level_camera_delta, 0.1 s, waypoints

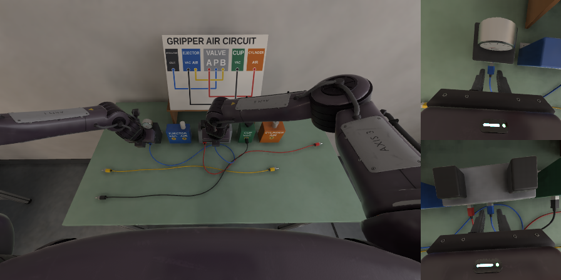R 24 641 430, 0 94 34, 100 0 0, 26. L -287 643 426, -1 94 34, 100 0 2, 26. Base. Head 0 56. Camera 708, 0 83 56, 100 0 0

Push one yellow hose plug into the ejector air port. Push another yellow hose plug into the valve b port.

R530470460500532500500 L480470460500465501500 B500500500 E502500
